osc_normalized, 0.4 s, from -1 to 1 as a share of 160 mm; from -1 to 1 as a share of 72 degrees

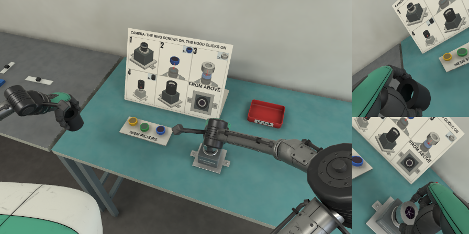R 531 -284 901, 0 0 -100, 99 -17 0, 28, tips 15 17 124, 15 75 125, 6 45 62, -10 42 56, -22 42 51. L 595 179 972, 0 0 -100, -99 17 0, 49, tips 15 -14 124, 24 -79 126, 6 -77 126, -10 -43 56, -22 -42 51. Camera 30 -218 1636, 64 5 -77, 1 -100 -6

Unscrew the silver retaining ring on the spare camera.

[0.000, -0.005, -0.007, 0.000, 0.000, 0.000, 0.32, -0.006, -0.110, 0.016, -0.013, 0.112, 0.018, 0.000, 0.000, 0.000, 0.000, 0.000, 0.000, 0.000, 0.000, 0.000, 0.000, 0.000, 0.000, 0.000, 0.000, 0.000, 0.28, 0.000, 0.000, 0.000, 0.000, 0.000, 0.000, 0.000, 0.000, 0.000, 0.000, 0.000, 0.000, 0.000, 0.000, 0.000]
